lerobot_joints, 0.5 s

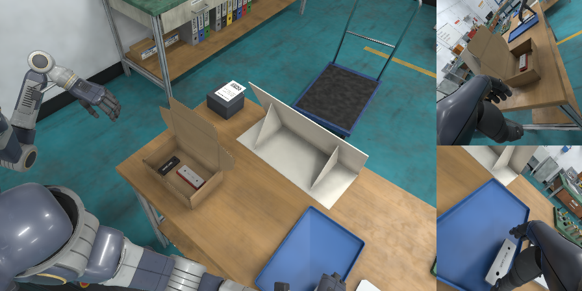R joints 48 37 21 64 23 -86 -69, 424 -579 891, 2 0 -100, 100 6 2, 96, tips 15 -12 123, 21 105 124, 4 106 126, -13 107 122, -28 101 104. L joints 83 24 -52 115 73 -108 -60, 359 254 1016, 14 -12 -98, -43 89 -17, 60, tips 15 -9 125, 21 -84 125, 4 -84 126, -12 -85 122, -27 -87 109. Torso joints 660. Base. Camera 150 -492 1708, 44 43 -79, 69 -72 0
{"right_j1.pos": 48.0, "right_j2.pos": 37.3, "right_j3.pos": 21.2, "right_j4.pos": 63.9, "right_j5.pos": 22.8, "right_j6.pos": -85.6, "right_j7.pos": -68.9, "right_grip.pos": 100, "right_thumb_x.pos": 14.6, "right_thumb_y.pos": -12.5, "right_thumb_z.pos": 122.9, "right_index_x.pos": 21.3, "right_index_y.pos": 105.2, "right_index_z.pos": 124.4, "right_middle_x.pos": 3.9, "right_middle_y.pos": 105.9, "right_middle_z.pos": 125.5, "right_ring_x.pos": -12.5, "right_ring_y.pos": 106.9, "right_ring_z.pos": 121.5, "right_little_x.pos": -27.6, "right_little_y.pos": 101.3, "right_little_z.pos": 103.9, "left_j1.pos": 83.3, "left_j2.pos": 24.2, "left_j3.pos": -51.7, "left_j4.pos": 115.2, "left_j5.pos": 73.0, "left_j6.pos": -107.7, "left_j7.pos": -59.5, "left_grip.pos": 62, "left_thumb_x.pos": 14.9, "left_thumb_y.pos": -9.5, "left_thumb_z.pos": 124.7, "left_index_x.pos": 21.1, "left_index_y.pos": -84.1, "left_index_z.pos": 125.5, "left_middle_x.pos": 4.4, "left_middle_y.pos": -84.1, "left_middle_z.pos": 125.9, "left_ring_x.pos": -12.5, "left_ring_y.pos": -84.8, "left_ring_z.pos": 121.5, "left_little_x.pos": -27.3, "left_little_y.pos": -87.2, "left_little_z.pos": 109.1, "t1.pos": 660.2, "forward.pos": 0.0, "left.pos": 0.0, "turn_left.pos": 0.0}

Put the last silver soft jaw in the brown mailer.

{"right_j1.pos": 48.0, "right_j2.pos": 36.5, "right_j3.pos": 21.3, "right_j4.pos": 62.1, "right_j5.pos": 23.1, "right_j6.pos": -83.3, "right_j7.pos": -70.1, "right_grip.pos": 100, "right_thumb_x.pos": 14.8, "right_thumb_y.pos": -11.7, "right_thumb_z.pos": 122.8, "right_index_x.pos": 21.3, "right_index_y.pos": 105.0, "right_index_z.pos": 124.2, "right_middle_x.pos": 3.9, "right_middle_y.pos": 106.1, "right_middle_z.pos": 125.5, "right_ring_x.pos": -12.4, "right_ring_y.pos": 106.8, "right_ring_z.pos": 121.6, "right_little_x.pos": -28.6, "right_little_y.pos": 104.6, "right_little_z.pos": 101.8, "left_j1.pos": 83.3, "left_j2.pos": 24.2, "left_j3.pos": -51.7, "left_j4.pos": 115.2, "left_j5.pos": 73.0, "left_j6.pos": -107.7, "left_j7.pos": -59.6, "left_grip.pos": 62, "left_thumb_x.pos": 15.0, "left_thumb_y.pos": -9.3, "left_thumb_z.pos": 124.7, "left_index_x.pos": 21.1, "left_index_y.pos": -84.3, "left_index_z.pos": 125.5, "left_middle_x.pos": 4.4, "left_middle_y.pos": -84.3, "left_middle_z.pos": 125.9, "left_ring_x.pos": -12.4, "left_ring_y.pos": -85.2, "left_ring_z.pos": 121.5, "left_little_x.pos": -27.3, "left_little_y.pos": -87.4, "left_little_z.pos": 109.1, "t1.pos": 660.2, "forward.pos": 0.0, "left.pos": 0.0, "turn_left.pos": 0.0}
